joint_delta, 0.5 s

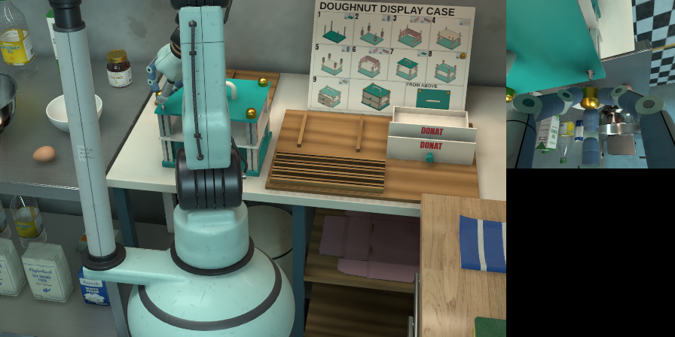R joints -16 -6 131 40 35 -145, 338 198 215, 18 47 -87, -65 72 25, 18, tips 0 -18 146, 14 9 145, -14 8 145. Torso joints 280. Base. Camera -1022 -283 1088, 77 15 -61, 17 -99 -3

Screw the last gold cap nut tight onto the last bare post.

R506514503521502454485t500505498i494495497m504497498 B500500500
